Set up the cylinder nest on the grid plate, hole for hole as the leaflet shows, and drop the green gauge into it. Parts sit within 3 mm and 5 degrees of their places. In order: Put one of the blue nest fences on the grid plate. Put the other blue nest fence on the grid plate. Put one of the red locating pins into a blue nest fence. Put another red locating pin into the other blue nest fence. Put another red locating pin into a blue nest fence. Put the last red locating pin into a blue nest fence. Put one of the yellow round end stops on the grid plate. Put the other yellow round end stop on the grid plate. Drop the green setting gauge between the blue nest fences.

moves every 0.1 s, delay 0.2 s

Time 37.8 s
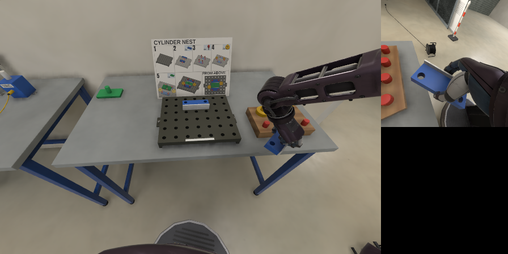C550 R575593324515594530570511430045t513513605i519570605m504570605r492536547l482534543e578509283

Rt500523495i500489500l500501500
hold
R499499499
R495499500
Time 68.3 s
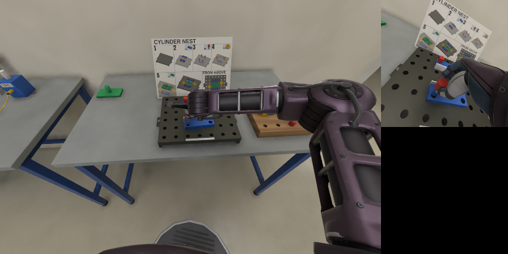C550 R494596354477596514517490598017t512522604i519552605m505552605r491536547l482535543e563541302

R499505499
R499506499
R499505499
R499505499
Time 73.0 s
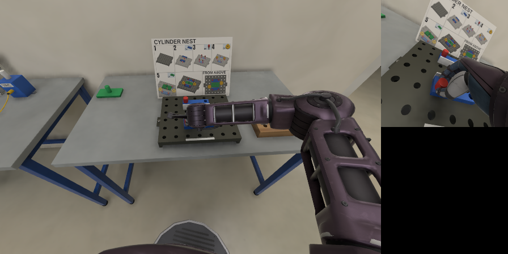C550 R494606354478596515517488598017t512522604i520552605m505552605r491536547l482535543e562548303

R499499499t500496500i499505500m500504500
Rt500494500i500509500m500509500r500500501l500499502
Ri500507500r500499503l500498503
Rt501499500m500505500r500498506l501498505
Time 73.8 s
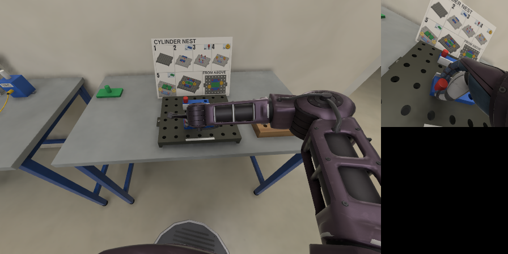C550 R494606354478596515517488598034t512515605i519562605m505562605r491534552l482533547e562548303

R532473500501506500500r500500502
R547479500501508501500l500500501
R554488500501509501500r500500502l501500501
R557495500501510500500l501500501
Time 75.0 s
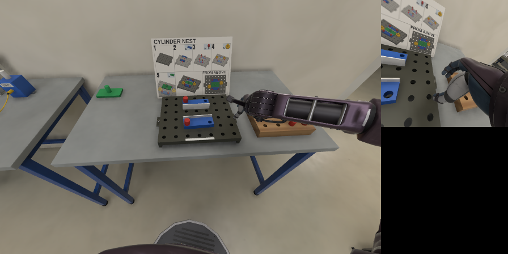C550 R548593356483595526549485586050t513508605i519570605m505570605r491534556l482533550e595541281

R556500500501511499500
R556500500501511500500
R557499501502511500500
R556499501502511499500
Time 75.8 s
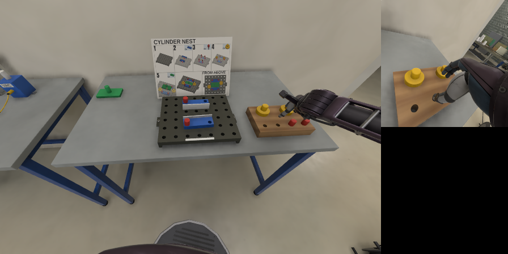C550 R596594357492594533573483567050t513508605i519570605m505570605r491534556l482533550e606543264

R516511500500502499500
R504509500
hold
hold
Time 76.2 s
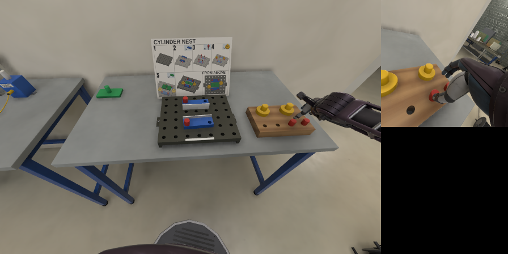C550 R611598357494594534577483561050t513508605i519570605m505571605r491534556l482533550e607545262

hold
hold
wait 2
R498508498t500505500i500495500m500495500
R497517498501501500500
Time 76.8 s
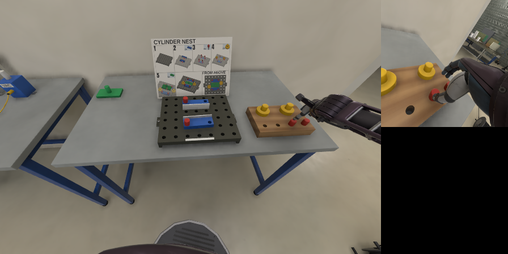C550 R611599357495594534577483561050t513508605i519570605m505571605r491534556l482533550e607546262

R497522498i500495500m500495500
R498522499500500500500t500504500i500495500m500495500
R499519500t500504500i500495500m500495500
R499514500t500504500i500495500m500495500
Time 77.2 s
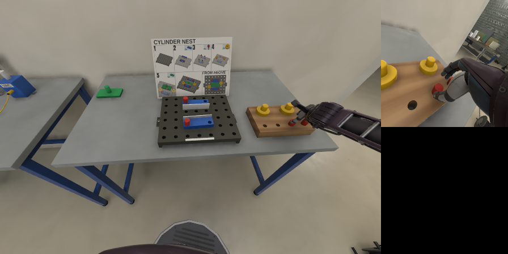C550 R610606357495594534578482560040t513513605i519565605m505565606r491534556l482533550e607549263

R498507499t500504500i500495500m500494500
Rt500505500i500495500m500494500
Rt500505500i500495500m500494500
Rt500505500i500495500m500494500
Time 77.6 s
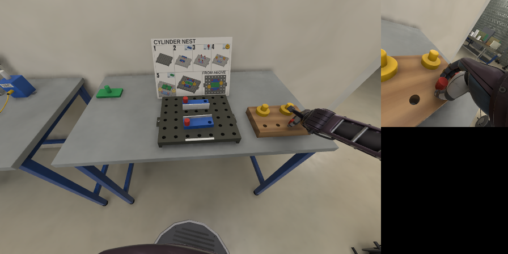C550 R610611357495594534578483560029t513517605i519558605m505559606r491534556l482533550e606551264

Rt500505500i500495500m500494500
Rt500505500i500497500m500499500
Rt500505498i500498499m500497498r500500499
Rt500511497i499496498m500495497r500500498l500500498
Rt501515495i499493497m500492496r500500497l501500498
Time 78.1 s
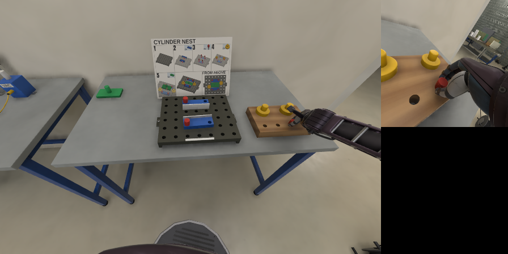C550 R610611357495594534578483560020t513521605i520554606m505553606r491534556l482533550e606551264

hold
Rm500492497r500500498l501501498
Rt501515496r500500498
Rr500500498l500500498
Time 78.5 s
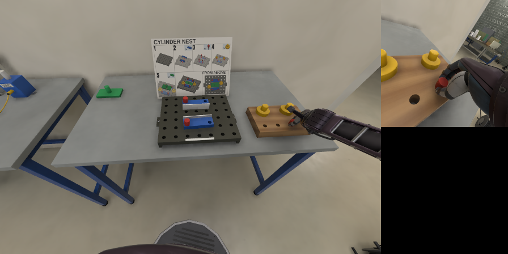C550 R610611357495594534578483560018t513523604i520553605m505553605r491534553l482533548e606551264

R499494500
R499486500r500500498l500500498
R499477499
R499471499
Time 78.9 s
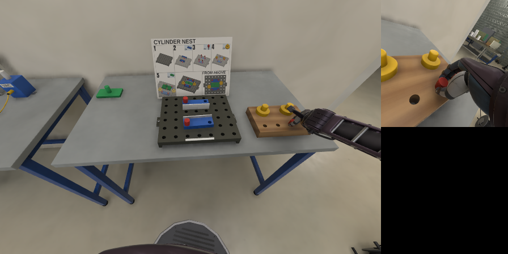C550 R610611357495594534578483560018t513523604i520553605m506553605r492534551l482533546e606551264

R495465501500499500500r500501498l500501498
R488459504500498500500
R475460508500497500500e496481506
R462469513499496500500e491482515
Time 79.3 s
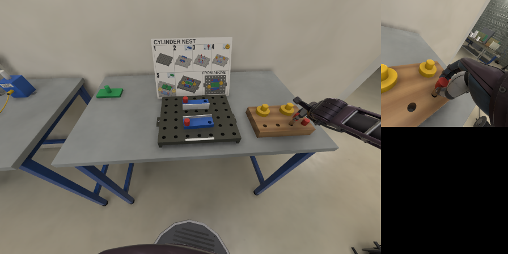C550 R610600357495594534578482561018t513523604i520553605m506553605r492534549l482534544e607547262

R453481516499496500500i499494499m499492497r500501499
R450490518499496500500
R449496519500495500500
R449499518499495500500
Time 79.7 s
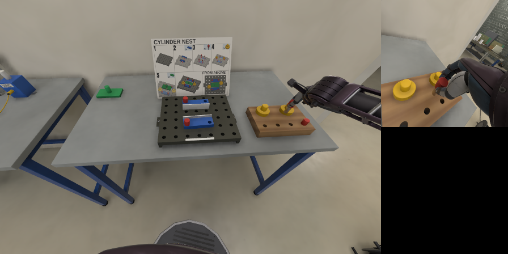C550 R596587362493594533574483565018t513523604i520553605m506553605r492535548l482535543e604540268

R449499518499495501500
R448499518500495501500
R449499518500495500500e473496527
R448498518500495500500
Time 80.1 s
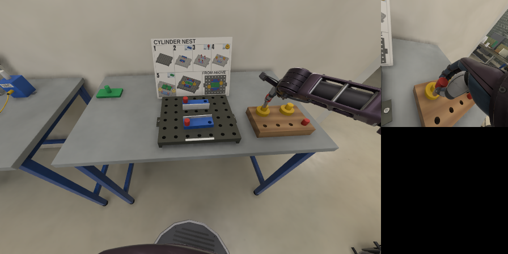C550 R575586370490595531570484570018t513523604i520553605m505553605r492535547l482535543e595539280

R448498518500495500500
R448499518499495500500
R449499518499495500500
R448499518500495500500
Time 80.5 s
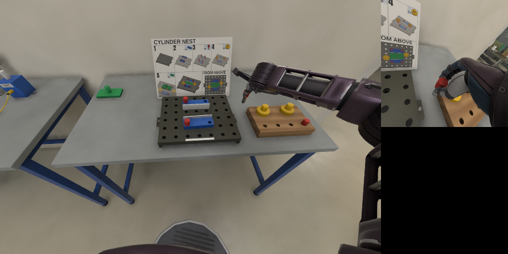C550 R554586378488595530565485575018t513523604i520553605m505553605r492535547l482535543e583538291

R449500518500495500500
R448502518500496500500
R452508516500496500500
R459516514500497500500
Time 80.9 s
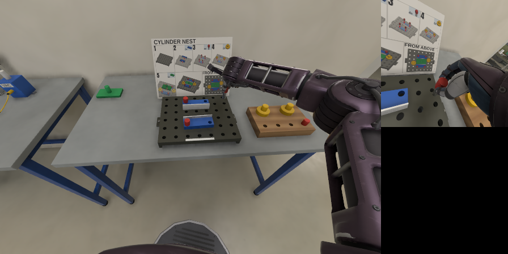C550 R533586385486595528559486579018t513523604i520553605m505553605r492535547l482535543e567540301

R472519509501498500500
R487518504
R497512500
R500505499500500500500
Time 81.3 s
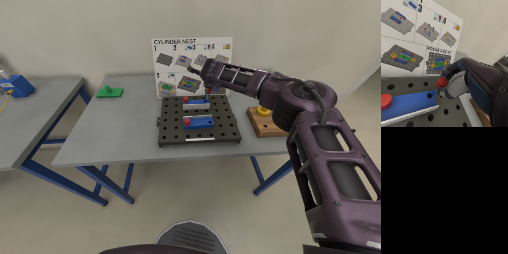C550 R517592391484595526556487582018t513523604i520553605m505553605r492535547l482535543e551545306

hold
hold
hold
hold
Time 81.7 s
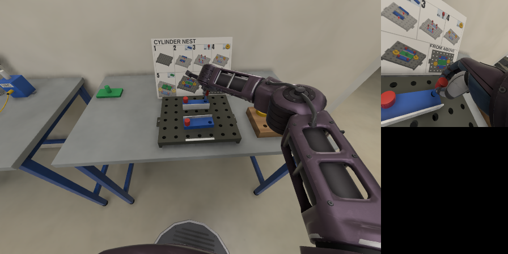C550 R516595392484595526556486582018t513523604i520553605m505553605r492535547l482535543e550547306

hold
R500499499501500500500
R499500500
R499501500502500500500
R499502500
R500503499
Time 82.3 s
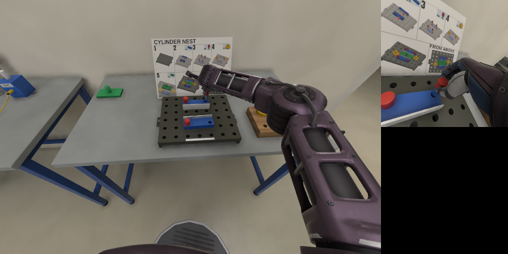C550 R516595392484595527556486582018t513523604i520553605m505553605r492535547l482535543e550547306

R499504499
R499504499
R499504499
R499505499
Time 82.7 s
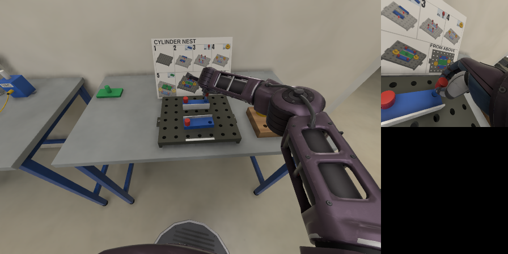C550 R516597392484595528555485582018t513523604i520553605m505553605r492535547l482535543e550548306

R499505499
R499504499
R499504499
R499505499
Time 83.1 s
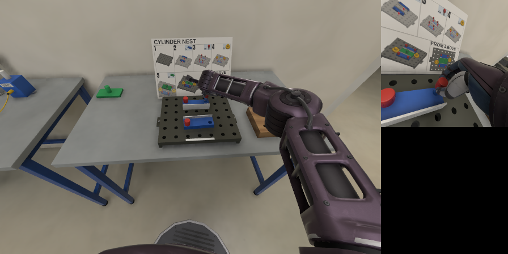C550 R516599392484595528556485582018t513523604i520553605m505553605r492535547l482535543e550549306

R499505499t502515496i499493498m500493498r500501499
R499505499
R500504499
R500504499
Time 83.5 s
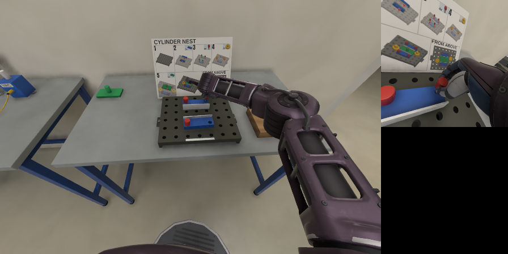C550 R516602392484595528556485582018t513523604i520553605m505553606r492536547l482535543e549550306

R499505499
R499505499
R499504499
R499505499
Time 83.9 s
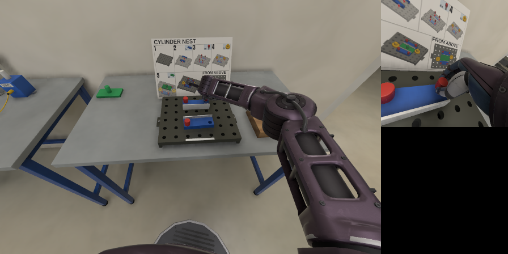C550 R516604392484595528555485582018t513523604i520553605m505553606r492536547l482535543e549552306

R499505499
R499504499
hold
hold
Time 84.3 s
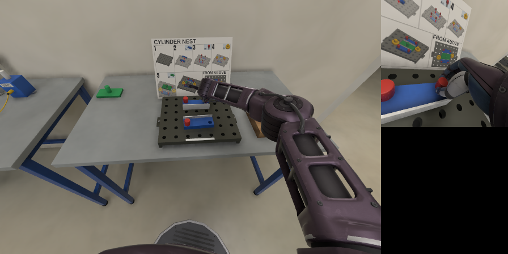C550 R516606392484595528556485582018t513523604i520553605m505553606r492536547l482535543e549553306

Rt500507498i499496499m500496498
R499499499t500499500i500499500m500499500
Rt500498500i500502500m500502500
Rt500496500i500504500m500504500
Rt500494500i500508500m500510500r500500501l500500501
Ri500507500r500498505l500499504
Rt499498500m500505500r500499504
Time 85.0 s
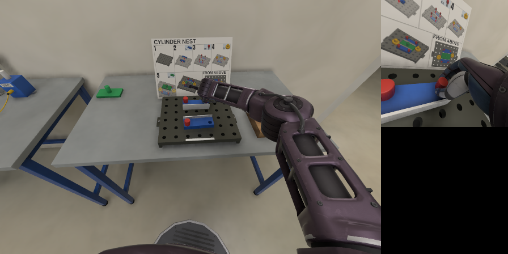C550 R516606392484595528556485582024t513520604i520556605m505556606r492536547l482535543e549553306

Rt499499500i500503500m500502500r500498504l500499502
R500491499t499492500i500509500m500508499r500499504l501499503
R501480499500501500500t500492500r500499504
R513473495500503500500r500500503
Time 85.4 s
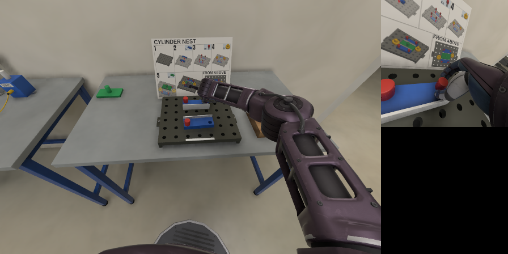C550 R516606392484595528556485582035t513516605i520563606m505563606r492534551l481533546e549553306

R528471490500504500500m500502500l500500502
R543478485500505500500
R550487483500506500500
R553495482500507500500
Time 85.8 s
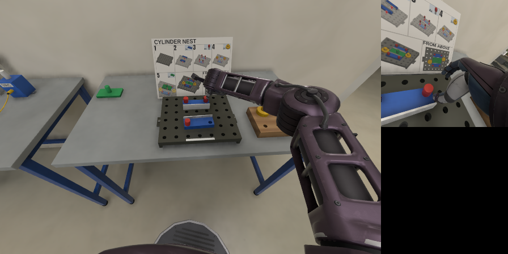C550 R524595390485594529559485579050t513508605i520570605m505571605r492534555l482533549e556547305

R554498482500507500500
R553499482500508500500
R553500482500508499500
R553500482500508499500
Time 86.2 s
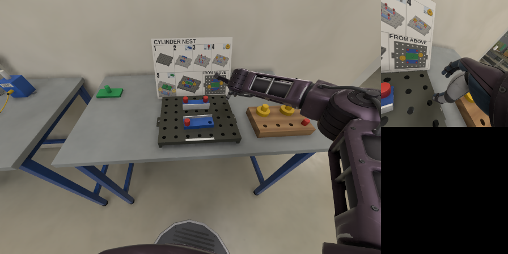C550 R546593383488594531567484573050t513508605i520570605m505571605r492534555l482533550e573543298

R553499482500508500500
R553499482500508500500
R553499482500508499500
R552499482501508499500
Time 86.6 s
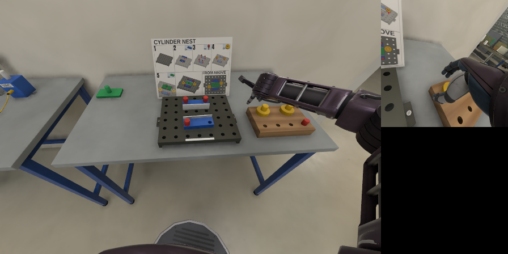C550 R569593375492594533575484565050t513508605i520570605m505571605r492534555l482533550e587543289

R553499482501508500500e521497476
R553500482500508500500e519499476
R552499482500508500500e517501477
R553499482500507499500e516503477
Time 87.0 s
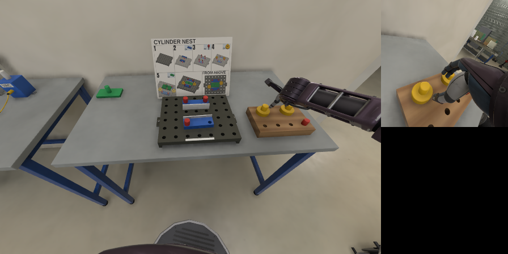C550 R591593368496594534581483556050t513508605i520570605m505571605r492534555l482533550e597542279

R553500483501507499500e513501480
R550503483500506499500e511505483
R545505485500505500500e509506484
R531509489500504500500e505506491
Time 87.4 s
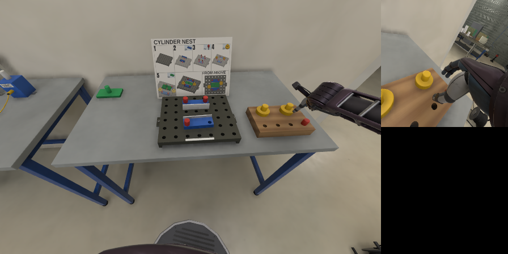C550 R614594361500594535587483547050t513508605i520570605m505571605r492534555l482533550e603543270

R515511494
R503508498
hold
hold
